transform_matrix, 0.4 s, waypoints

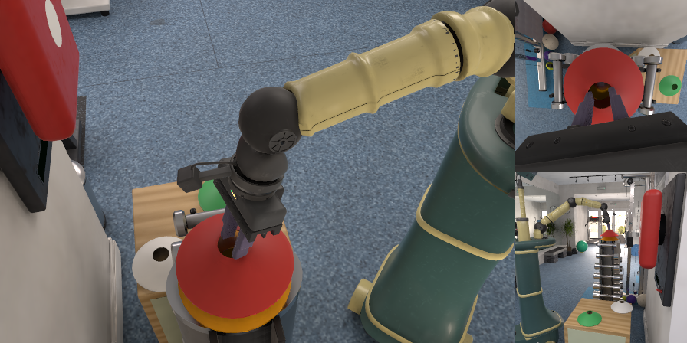R 641 -335 1270, 22 -13 -97, -50 -87 1, 28. Camera 920 -116 1840, -55 -35 -76, -54 84 0
matrix: 0.839 -0.498 0.218 0.641 -0.480 -0.867 -0.132 -0.335 0.255 0.006 -0.967 1.270; gripper: 0.028

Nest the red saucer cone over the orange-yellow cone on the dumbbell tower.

matrix: 0.837 -0.500 0.222 0.643 -0.482 -0.866 -0.133 -0.334 0.259 0.004 -0.966 1.243; gripper: 0.034
